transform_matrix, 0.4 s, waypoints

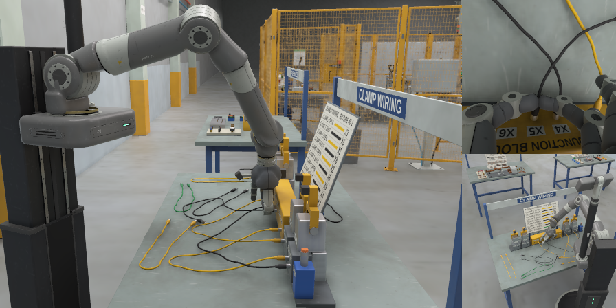R 517 365 901, -6 18 -98, -43 88 19, 0, tips 0 -13 159, 30 96 176, 0 8 160, -30 95 176. Base. Camera 933 -948 1409, -37 90 -22, 92 38 0
matrix: -0.899 -0.434 -0.057 0.517 -0.436 0.881 0.184 0.365 -0.030 0.190 -0.981 0.901; gripper: 0.000; thumb: 0.000 -0.013 0.159; index: 0.030 0.096 0.176; middle: 0.000 0.008 0.160; ring: -0.030 0.095 0.176
base: 0.000 0.000 0.000

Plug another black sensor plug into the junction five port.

matrix: -0.899 -0.436 -0.047 0.518 -0.437 0.879 0.189 0.365 -0.042 0.190 -0.981 0.902; thumb: 0.000 0.000 0.150; middle: 0.000 -0.011 0.147; ring: -0.030 0.096 0.176
